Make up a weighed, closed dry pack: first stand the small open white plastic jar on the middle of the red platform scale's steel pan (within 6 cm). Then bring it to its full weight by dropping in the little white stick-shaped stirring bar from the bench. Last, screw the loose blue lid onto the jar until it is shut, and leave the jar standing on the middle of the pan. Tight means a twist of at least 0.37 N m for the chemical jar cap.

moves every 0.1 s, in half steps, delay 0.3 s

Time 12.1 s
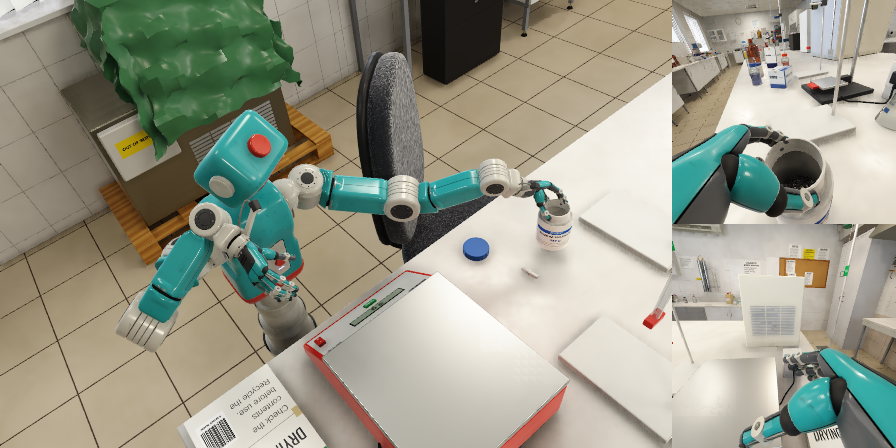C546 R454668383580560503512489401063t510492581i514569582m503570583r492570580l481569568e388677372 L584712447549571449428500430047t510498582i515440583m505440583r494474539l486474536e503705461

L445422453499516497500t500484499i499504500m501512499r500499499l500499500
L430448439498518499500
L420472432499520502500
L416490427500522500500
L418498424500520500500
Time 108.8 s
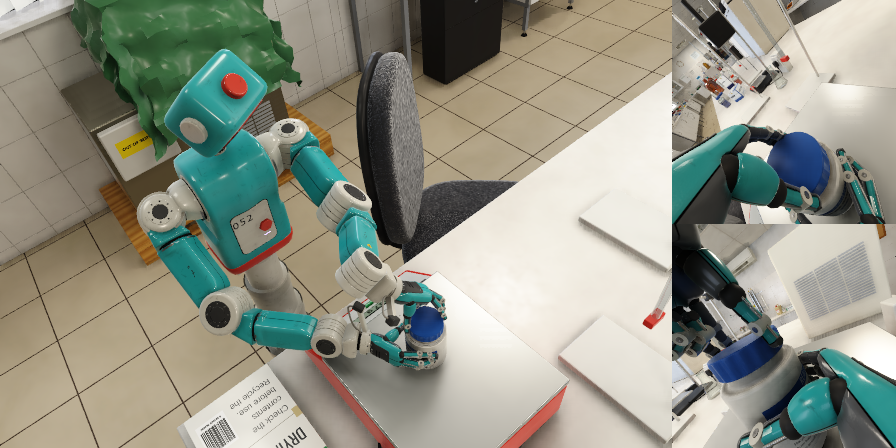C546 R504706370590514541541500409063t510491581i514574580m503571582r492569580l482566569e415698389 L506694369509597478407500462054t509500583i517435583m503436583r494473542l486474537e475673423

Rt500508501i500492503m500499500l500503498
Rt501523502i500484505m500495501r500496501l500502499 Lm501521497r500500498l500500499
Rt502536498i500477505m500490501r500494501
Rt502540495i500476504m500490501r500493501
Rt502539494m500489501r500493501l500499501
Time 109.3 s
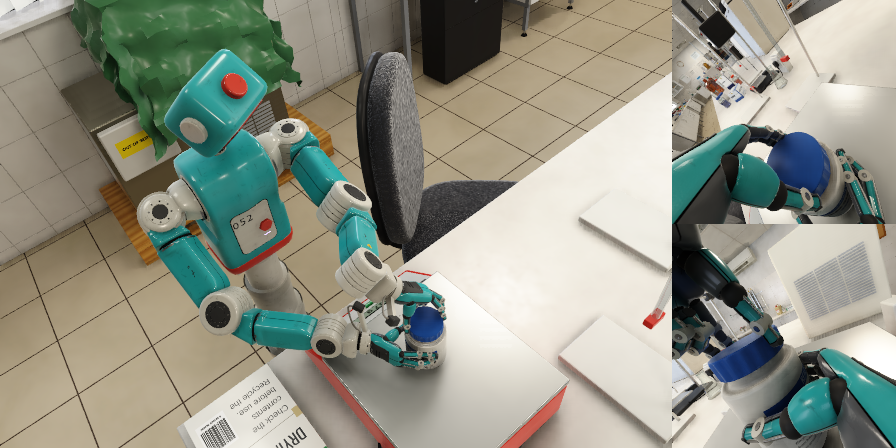C546 R504706370590514541541500409063t510496582i514573581m503570582r492569580l481568568e415698389 L506694369509597478407500462053t510500583i516436583m503437582r494473539l486474535e474673423

Rt502539494r500492501
Rl500498501
hold
hold
Rr501491502l500502499
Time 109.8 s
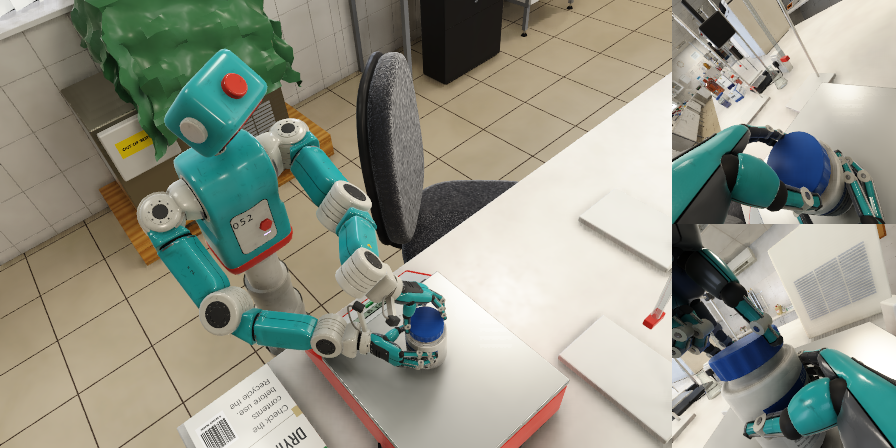C546 R504706370590514541541500409062t510498582i514571581m503570582r492569580l481567569e415698389 L506694369509597478407500462053t510500583i517436583m503437582r494473538l486474535e474673423

hold
hold
L496500507500510500500
Rt501538494i499479503r500492501l500498501 L497500508500520500500
L498500506499524502500t501467496i497521500m501521497r500499499l500499499
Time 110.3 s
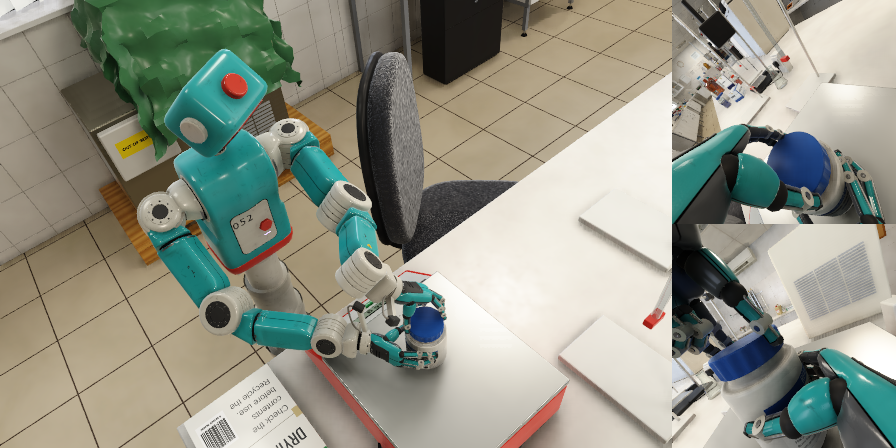C546 R504706370590514541541500409062t510498582i514570582m503569583r492569580l481568568e415698389 L506694369509597478407500462053t510500583i516436583m503437582r494473538l486474535e474673423

L498500503499524502500
Rl500501499 L496500502500524500500t496467496m502521497
L496500502500524500500
L496500502499524502500t492467495i500521500r499499499l500499500
Rt499537494m501488500r501491502l500503498 L496502502499524502500t489467495
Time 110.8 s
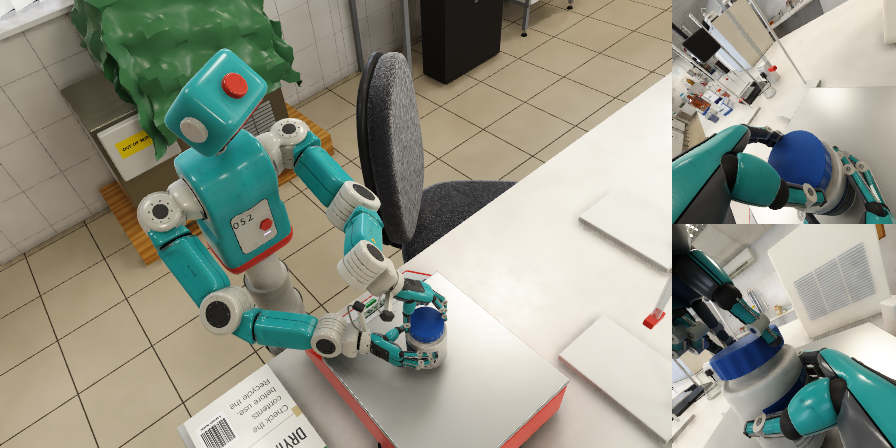C546 R504706370590514540541500409061t511499582i513571581m502569583r492569580l481566569e415698390 L506694369505597477402500481053t515500583i514436583m502438582r494472537l486473534e479677426

L496502502499520502500
Rt498538494i501480504 L497500501499514502500t486467495i501521500m504520497
R496498502500500500500 L496500502500496500500
hold
L496498502
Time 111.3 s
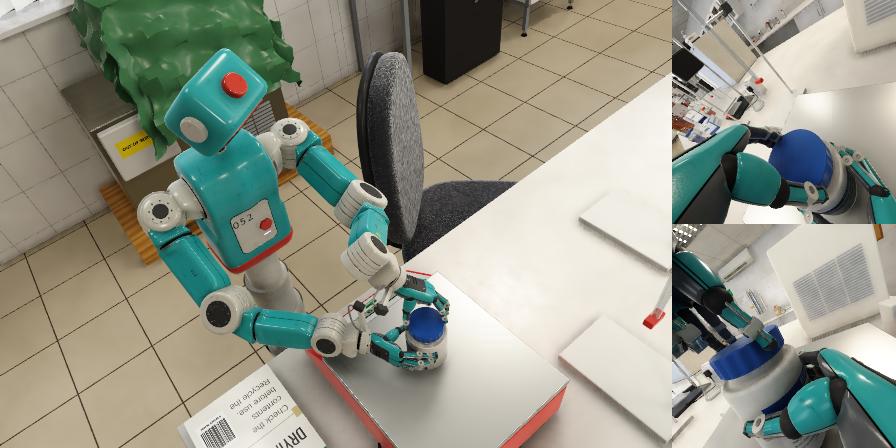C546 R504706370591515539540500408062t511498582i513571581m503570582r492569580l481570566e415699390 L505694370501597476400500497053t516499583i513435583m501438582r493471537l485472534e482679429

Rt501539494i500480504m500489501r500492501
Lt488466495i500520501
hold
hold
R496496509
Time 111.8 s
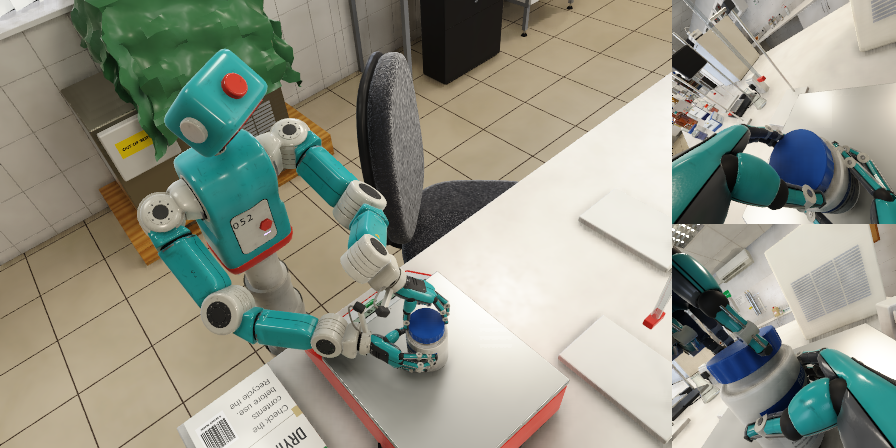C546 R504707369591515538539500408063t509497582i514571581m503569582r492569580l481570566e415699390 L506694370502597477400500492053t513500583i515436583m503438582r493471537l485472534e481679428

hold
Rt502539494i499481504
Rt504532496i499487502m499492500 Lt496469496i498522501m501524497
Lt499470496i497522500
hold
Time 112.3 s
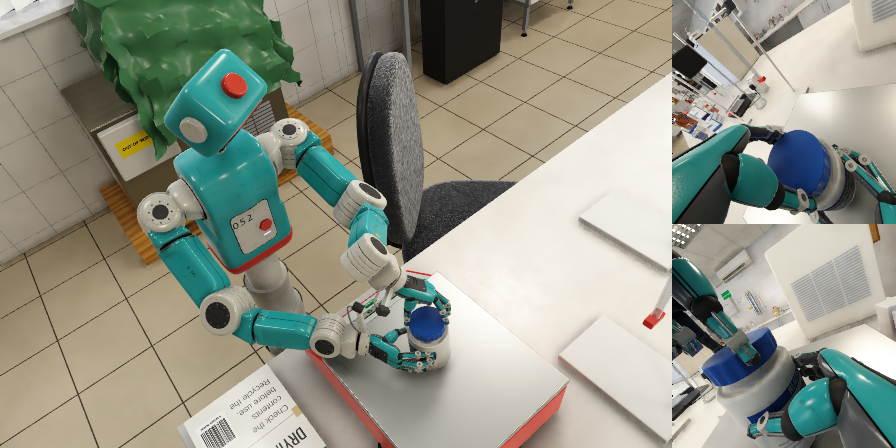C546 R504706369591514538539500408058t508500582i514568583m504567583r492566581l481570566e414699390 L506694370502597477400501492053t504498583i518435583m505435582r493471537l485472534e481679428

Lt502470496
Rt504532497i500488503m499494501r499495501
Rt505534496 Lt504470497m499524497
hold
Rm500492500 Lt505470497i496522500
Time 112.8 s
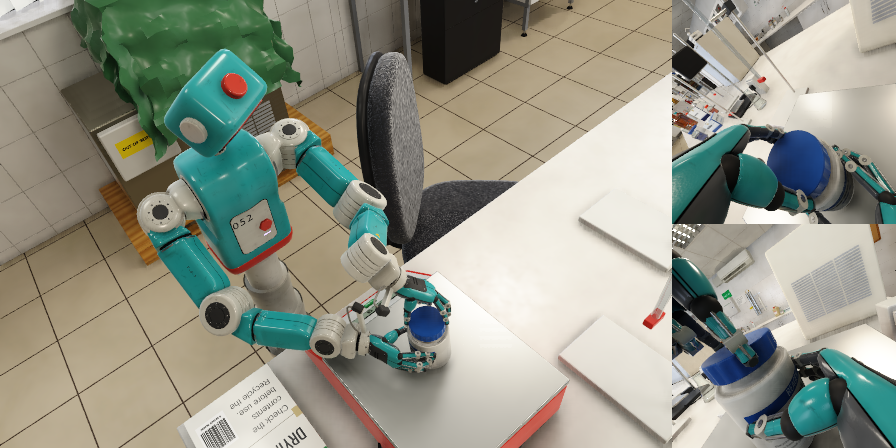C546 R504706369591514539539500408058t509499582i514568583m503567583r492566581l481570566e414699390 L506694370503597477400501493053t505498583i518435583m506435583r493471537l485472534e481679428

hold
Lt505469497i496523500
hold
Lt506469497
hold
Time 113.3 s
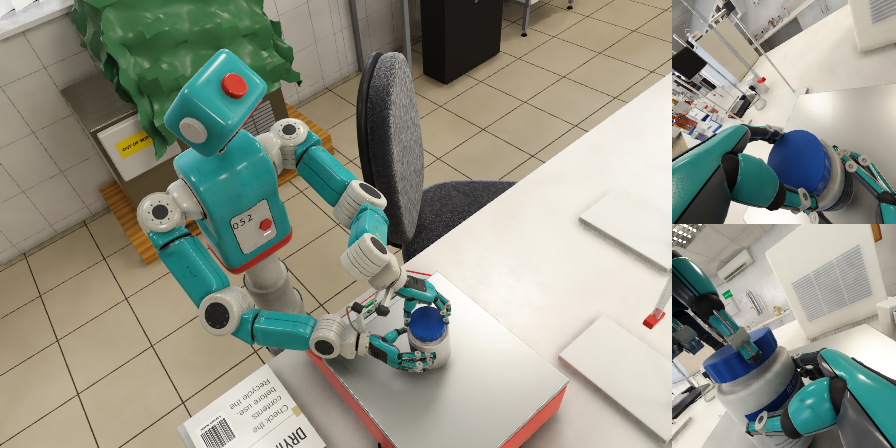C546 R504706369591515539540499408058t510500583i514568583m503567583r492566581l481570566e414699390 L506694370503597477400501493053t507499583i517435583m506435583r493471537l485472534e482679429

hold
hold
Lt506469497m499524497
hold
hold
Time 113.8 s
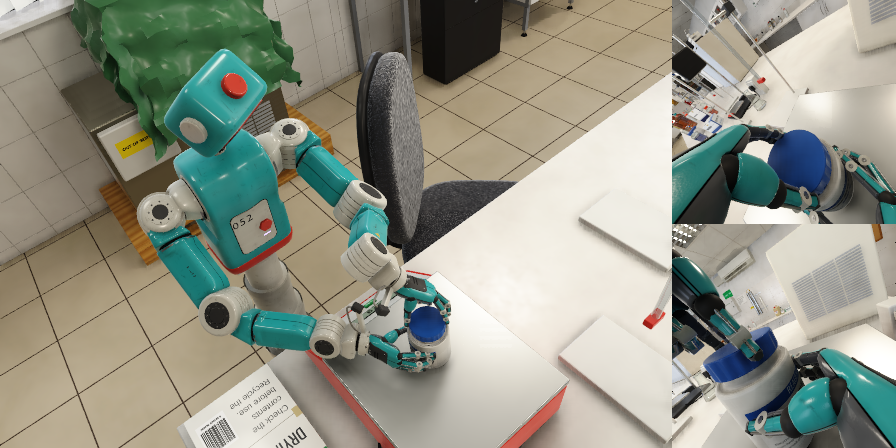C546 R504706369591515539540499408058t510500583i514568582m503567583r492566581l481570566e414699390 L506694370503597477400501493053t508499583i517435583m505436583r493471537l485472534e482679429

hold
Lt507469497
hold
hold
Rt504532496i500490502r500494501
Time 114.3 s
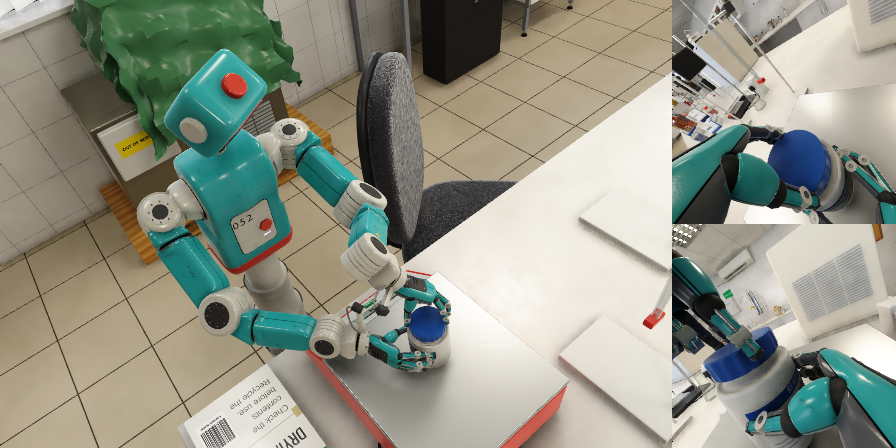C546 R504706369591515539540499408058t510500583i514568582m503567583r491566581l481570566e414699389 L506694370503597477400501494053t509499583i517435583m505436583r493471537l485472534e482679429

Rt504528498i500492502m499493501
hold
hold
Rt503527498m500491501
hold
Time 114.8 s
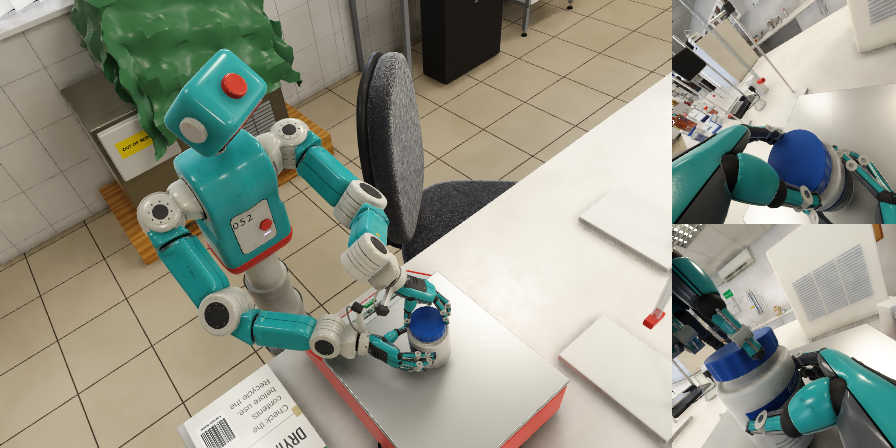C546 R504706369591515540540499408058t510500583i513569582m502568583r491567581l481570566e414699389 L506694370503597477400501494053t510499583i517435583m505436583r493471537l485472534e482679429

hold
Li496524500m499524497
hold
R497498505 L498498503500500500500
Rt503530497i500490503
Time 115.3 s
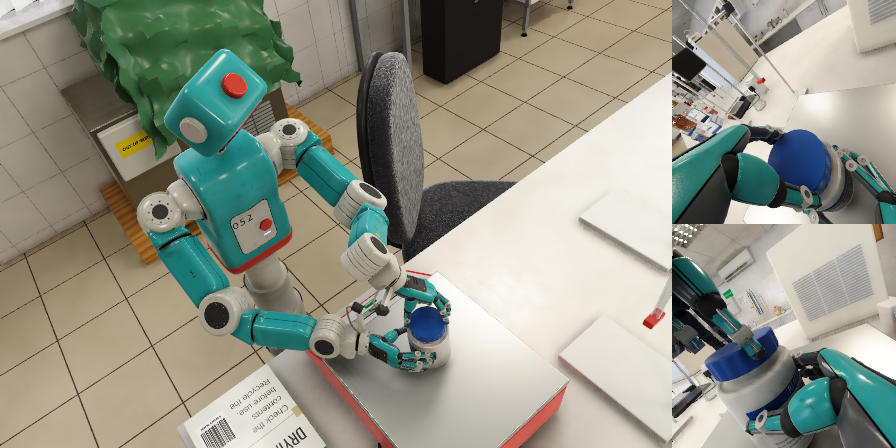C546 R504706369591515540540499408058t510500583i513569582m502568583r491567581l481570566e414699389 L506694370503597477400501494053t510499583i517435583m505436583r493471537l485472534e482679429

Rt503531496i500489502m500491500
Rt503533495i500488502m500490500 L495500504
hold
R495498504 L498498503500500500500
L498498503
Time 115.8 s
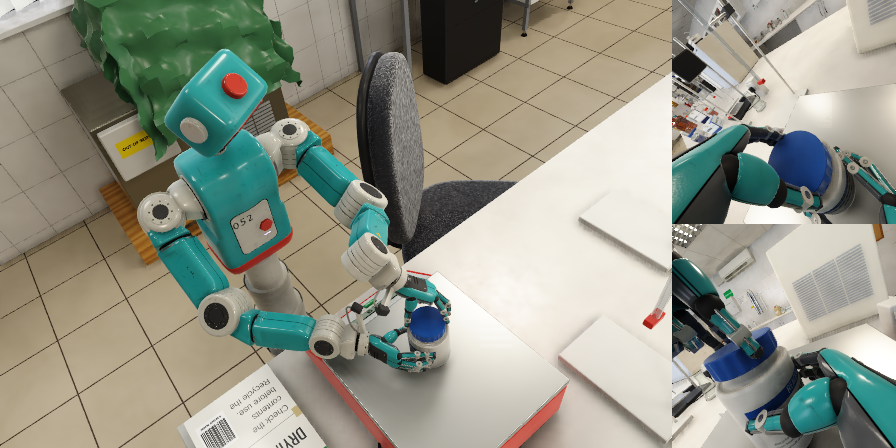C546 R503706369591515540540500408058t510500583i513569582m502567583r491566581l481570566e414699389 L506694370503597477400502494053t510500583i516436583m504437583r493471537l485472534e482679429

Li498522500m500521497
Rt502534495
R495498504 L497498505500500500500
hold
Lt504467497
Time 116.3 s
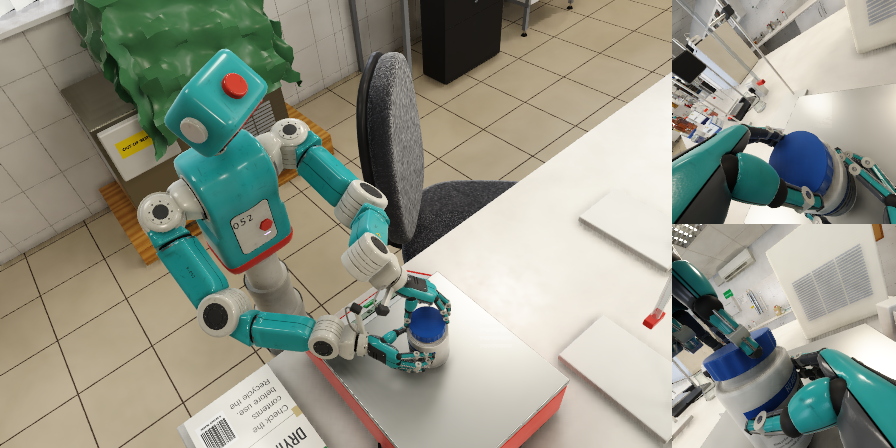C546 R503706369591515540540500408057t511500583i513568582m502567583r491566581l481570566e413699389 L506694370503597477400502495053t511501583i516436583m504438583r493471537l485472534e482679429

Rt501535494i500488502r501494501
R498498503t500526498i500491502m500494500r501496501 L496498502t502476500i498515501m501514499
R503498507t500508501i500498501m500498500r500499500 L493500503499498502500t501493501i499504501m500504500
R506496509t500499500i500502499m500501500r500501500l500501499 L492502502498496503500t501501500i500499500m500499500
Rt501497500i500504498m500504499r499504499l500504498 Lt501503500i500498500m500498500
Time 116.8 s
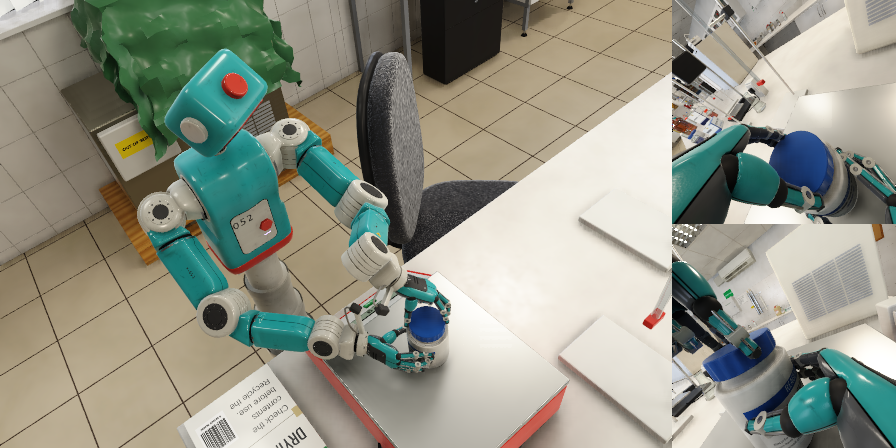C546 R503706369591515540540500408057t510500583i513568582m502567583r492566582l481570566e413699389 L506694370503597477400502495054t511501583i516436583m504438583r493471537l485472534e482679429

R502498508t501496499i500506497m500506498r500506498l500506496 Lm500499500
Rt501486494i501518488m500515491r500519489l498511489
Rt499479487i501520484m500516490r500516490
Rt498483489i501515488m500513491
R491496503t500491493i500504495r500506495 L497494505
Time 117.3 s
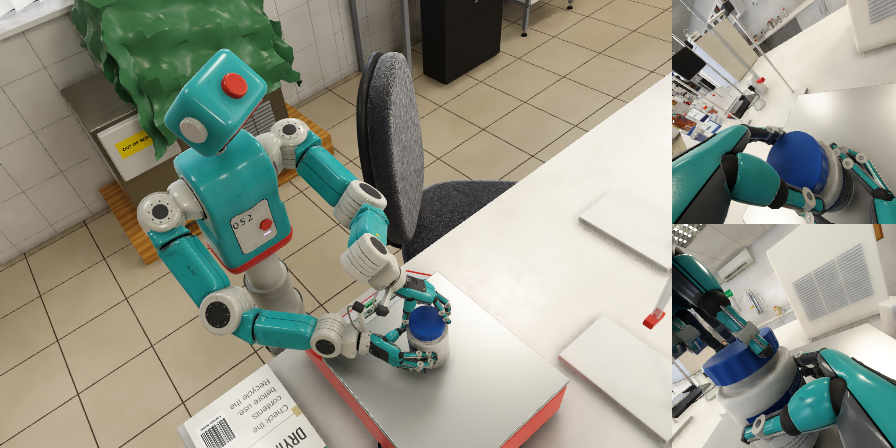C546 R504706370591515540540500408063t510492581i513575580m502575580r491574578l481576562e415698390 L506694369502597476400501494061t511503583i516432583m503433583r493471537l485472534e481679428

R473494494i500499500 L497474505
R455490485t501498497l500502497 L499454509498500499500
R441484481i500499501e450508478 L503450518491500499500t500501500i500499500m501497500r500500501l500500501
R438478482499500502500e446504477 L508454531484500499500t499503499r500502504l500501503
R441468484497502508500 L512462541474498500500t499503499i500498499r500501503l501502503e538506536
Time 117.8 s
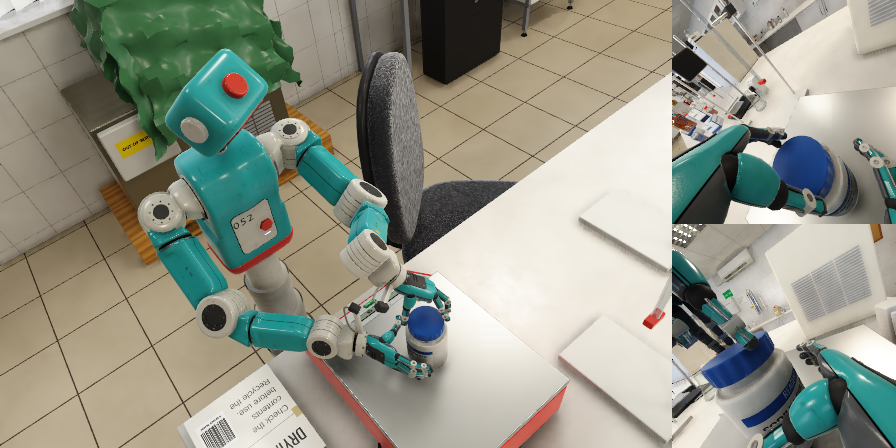C546 R500705367591515539540500408063t510475570i514588569m502588571r491588569l480582556e410700387 L506689370502597476400501494060t511504582i516433583m503434583r493471537l485472534e482676428

R446460484495502516500 L515468543469498499500r500501504e541512548
R449458484494502517500 L519470545468500498500t500502500l500500501
R453458484495502516500 L517474544471500498500t500501500r500501503l500500501
R462466490495502511500 L512478536477498499500i500497499l500500501
R471476493497502508500 L507484526484498499500
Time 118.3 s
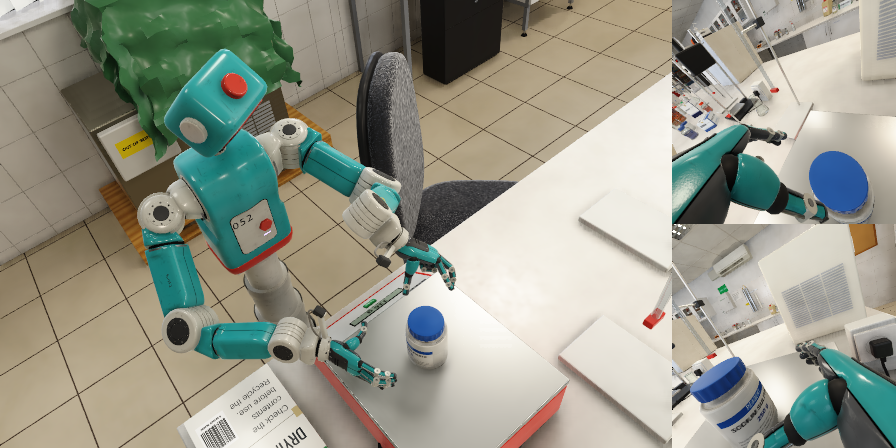C546 R485697361590524537538500408063t510475570i514587570m502588571r491588568l480582556e395698380 L510679379503589454400500493063t510507581i516433583m504431583r493473541l486474537e491679439

R485486497 L503492514491500499500l500500501
R494494501499500502500
hold
L498498503l501500501
hold
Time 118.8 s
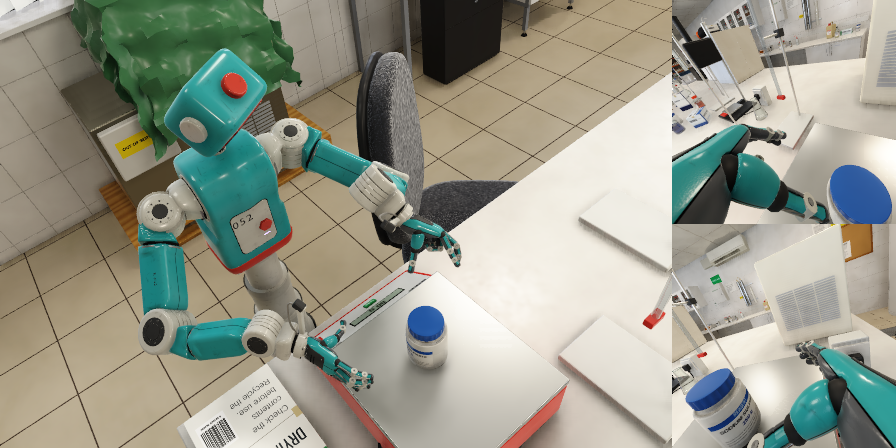C546 R479692359588531535537501407063t510475570i514587570m502588571r491588568l480583555e390694377 L512675384504582443400500492063t510507581i516432583m504431583r493474543l485474538e494682445

hold
L499498502
hold
L497498501
hold
hold
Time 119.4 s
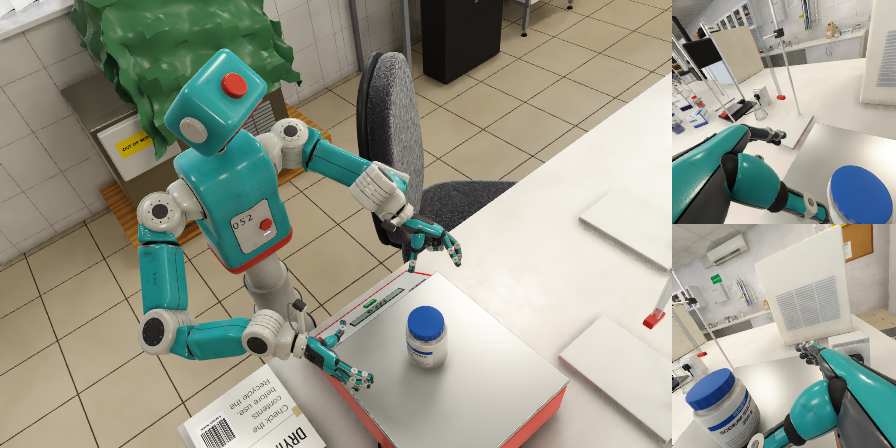C546 R479692359588531535537501407063t510475570i514587570m502588571r491588568l480583555e390694377 L512675384504582443400500492063t510507581i516432583m504431583r493474543l486474539e494681445

hold
hold
hold
hold
hold
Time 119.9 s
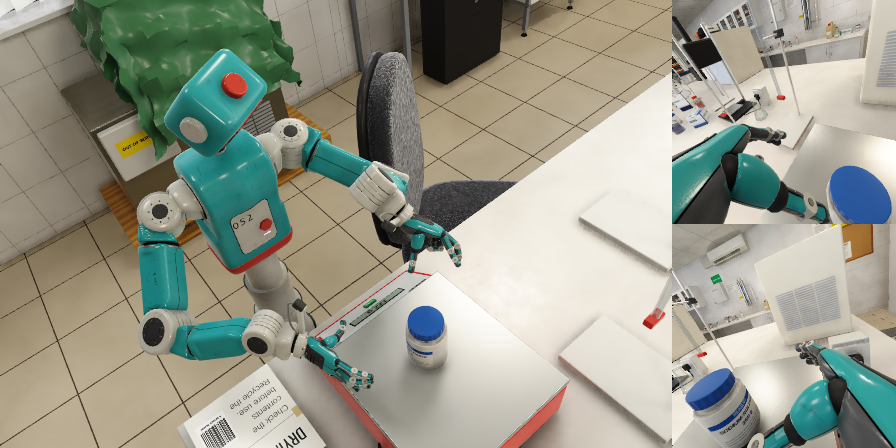C546 R479692359588531535537501407063t510475570i514587570m502588571r491588568l480583555e390694377 L512675384504582443400500492063t510507581i516432583m504431583r493474543l486474539e494681444

hold
hold
hold
hold
hold
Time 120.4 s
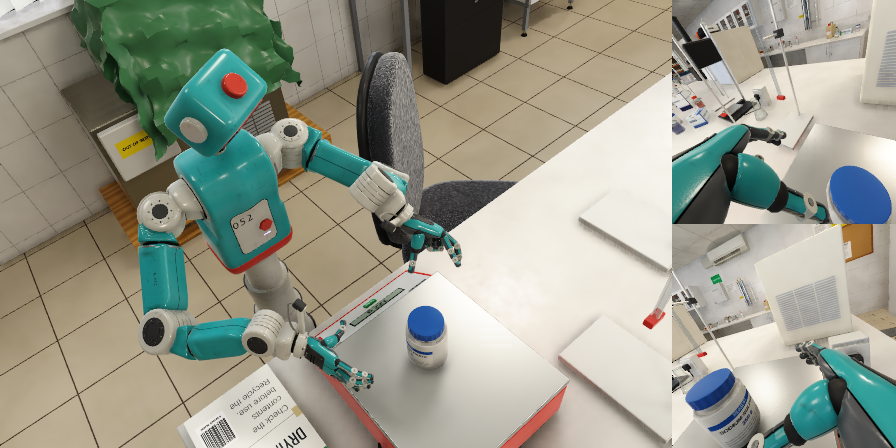C546 R479692359588531535537501407063t510475570i514587570m502588571r491588568l480583555e390694377 L512675384504582443400500492063t510507581i516432583m504431583r493474543l486474539e494681444

done
